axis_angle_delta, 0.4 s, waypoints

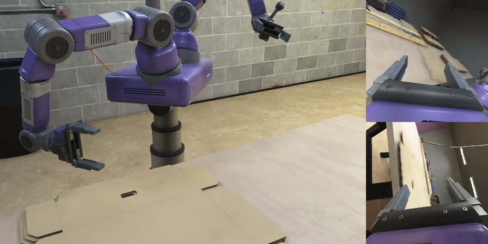R -19 -479 890, 99 -15 0, 0 0 100, 94. L 392 64 1139, 28 -96 -7, -88 -29 37, 94. Camera 455 -1181 1267, -29 89 -35, 95 30 -2

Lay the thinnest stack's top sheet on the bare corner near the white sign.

right position: 0.3 0.6 -3.0; rotation: 0.28 0.76 -0.58 0.2; gripper: 7.6
left position: 0.0 0.0 -0.1
